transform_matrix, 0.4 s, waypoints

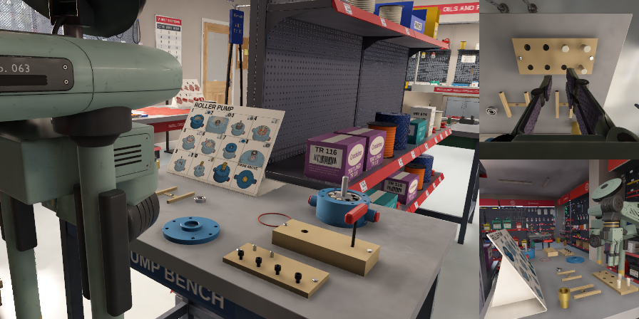R 460 420 112, 1 0 -100, 1 100 0, 24. Base. Camera -161 -561 399, 78 58 -24, 61 -79 3
matrix: -1.000 0.005 0.011 0.460 0.006 1.000 0.003 0.420 -0.011 0.003 -1.000 0.112; gripper: 0.024
base: 0.000 0.000 0.000

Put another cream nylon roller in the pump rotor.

matrix: -1.000 0.005 0.006 0.416 0.005 1.000 -0.001 0.434 -0.006 0.000 -1.000 0.063
